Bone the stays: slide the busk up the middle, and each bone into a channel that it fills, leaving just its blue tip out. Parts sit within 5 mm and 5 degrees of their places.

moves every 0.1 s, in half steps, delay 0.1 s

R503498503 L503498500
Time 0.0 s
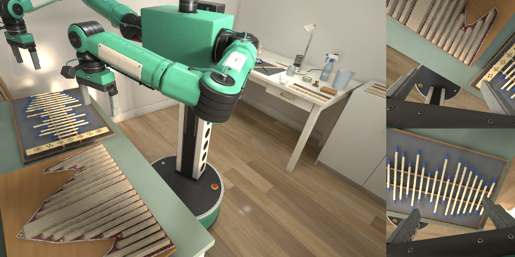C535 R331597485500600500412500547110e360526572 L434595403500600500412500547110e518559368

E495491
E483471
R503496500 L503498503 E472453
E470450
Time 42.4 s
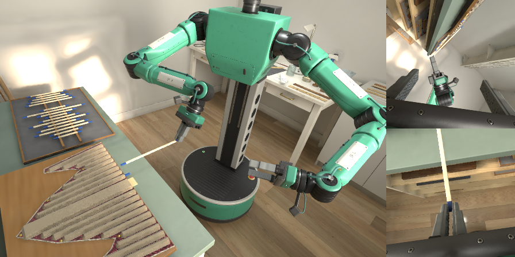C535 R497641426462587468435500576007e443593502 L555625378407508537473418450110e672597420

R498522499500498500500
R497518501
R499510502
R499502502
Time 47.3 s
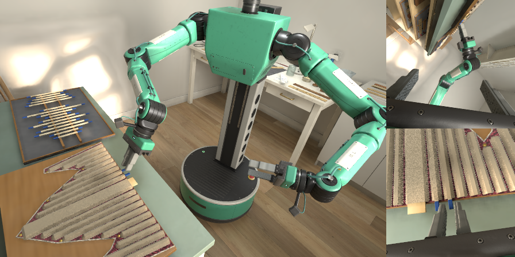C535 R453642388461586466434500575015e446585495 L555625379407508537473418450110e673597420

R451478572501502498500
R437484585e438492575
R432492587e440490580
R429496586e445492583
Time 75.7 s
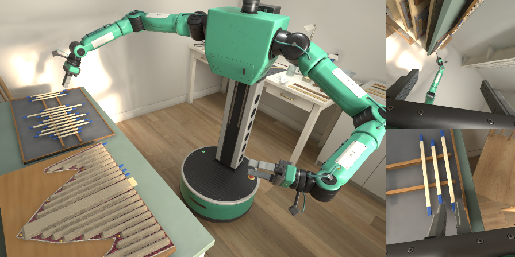C535 R332645537460587469439500580016e423567609 L554625379407508537473418450110e672597420

hold
hold
hold
R504498502
R504498500
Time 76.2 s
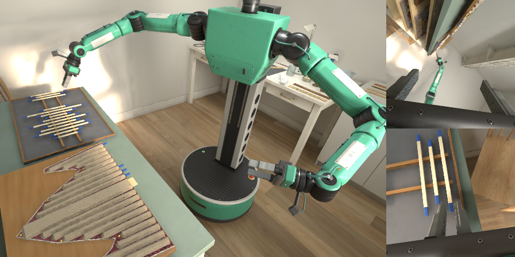C535 R331646538460586470440500580016e423567609 L554625379407508537473418450110e672597420

hold
R503496499
hold
hold
R503508504
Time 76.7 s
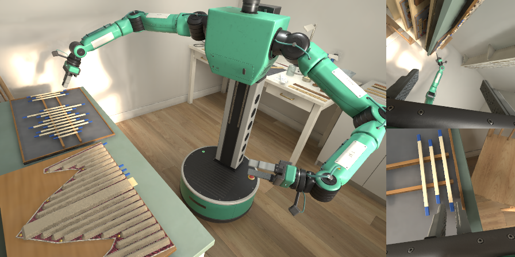C535 R332646538460586470440500580016e423567609 L554625379407508537473418450110e672597420

R505520504
R504528502
R502528501
R500518500
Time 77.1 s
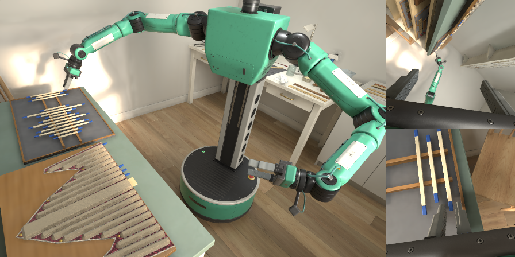C535 R332650539460587470440500580016e423568608 L554625379407508537473418450110e672597420

hold
hold
R501498503500500500484
R502498501
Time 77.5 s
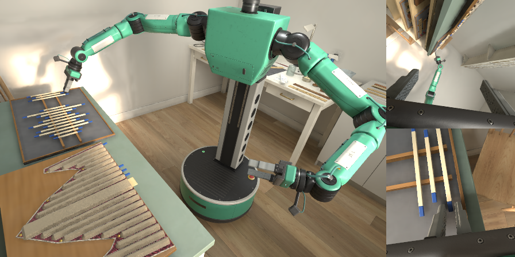C535 R332652538460586470440500580016e423569607 L554625379407508537473418450110e672597420

hold
hold
R502494501
R502480501
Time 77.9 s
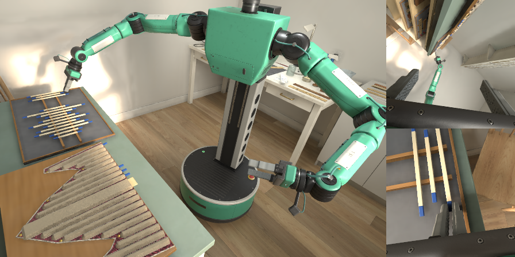C535 R332652538460586470440500580007e423569607 L554625379407508537473418450110e672597420

R504460497
R520440485
R543430470
R566450454
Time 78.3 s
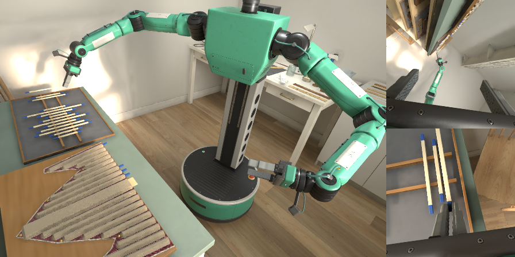C535 R335643536460587470440500580007e424566609 L554625379407508537473418450110e672597420

R584476440500498500500
R589496434
R589502434
R587504433500496500500
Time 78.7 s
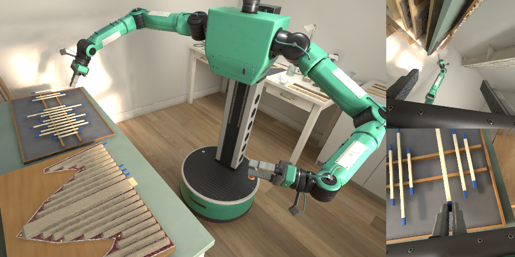C535 R352639523460586470439499579007e425564613 L554625379407508537473418450110e672597420

R588504431
R587500433
R588496435499498497500e486506473
R591496434
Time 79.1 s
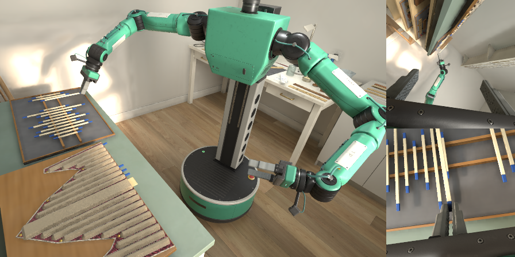C535 R371639508460587469438499578007e424566610 L554625379407508537473418450110e672597420

R587494437500498500500
R590498436
R592498433500498500500
R590502432
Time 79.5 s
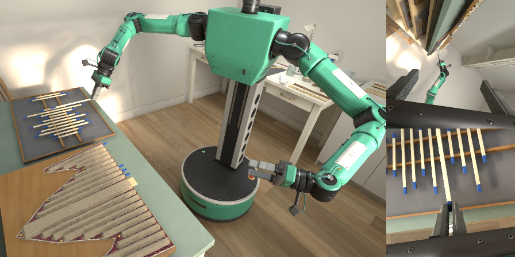C535 R390639494461587469437500578007e421569603 L554625379407508537473418450110e672598420

R587502433500496500500
R590500432
R590496432e485524420
R589494434500498500500
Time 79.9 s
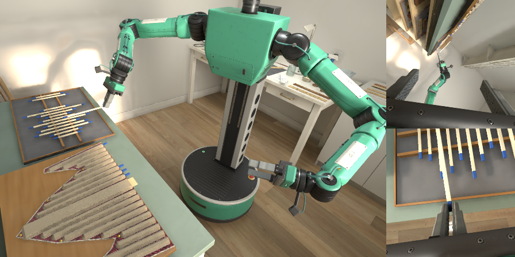C535 R410639479462587468436500576007e417575589 L554625379407508537473418450110e672598420

R585492436
R586496435500498500500
R584498434498498499500
R582502435498498499500e508530404
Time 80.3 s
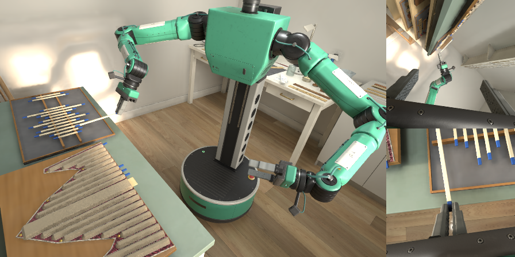C535 R428638464462587468435500576007e416581571 L554625379407508537473418450110e672597420

R583502433500498500500e511522397
R586500435500498500500
R588500435500498500500
R590500436500496500500
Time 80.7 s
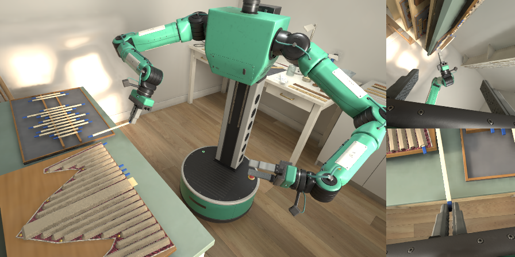C535 R447639449463587467434500575007e418587549 L554625379407508537473418450110e672597420

R591496434e538518396
R591498434e542512396
R588500435
R579502445498498499500
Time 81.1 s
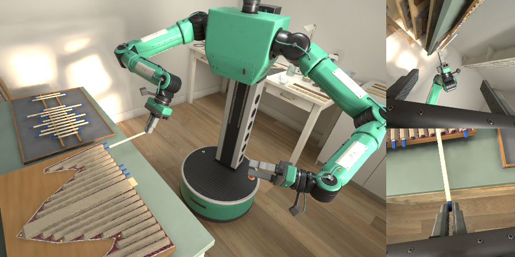C535 R466639434463587467433499574007e426591527 L555625379407508537473418450110e672597420

R564502457
R534512479
R507524494
R496526500
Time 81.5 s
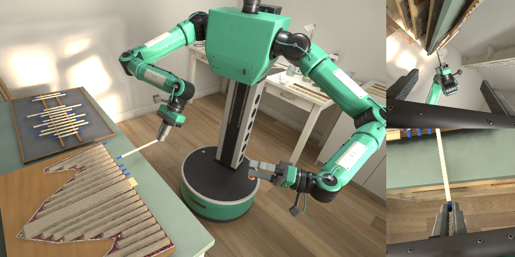C535 R478641426463587466432500573007e435595514 L555625379407508537473418450110e673597420

R496520503e503502499
R499510502
hold
hold
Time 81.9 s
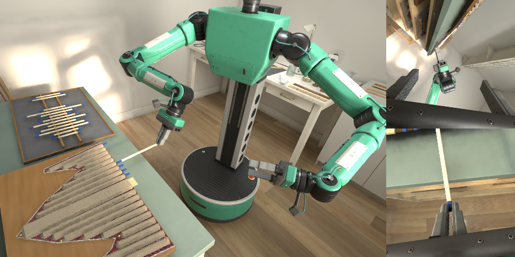C535 R477645426464587466432500573007e435596514 L555625379407508537473418450110e672597420

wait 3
R498498504
hold
R498498504
R498498504
hold
hold
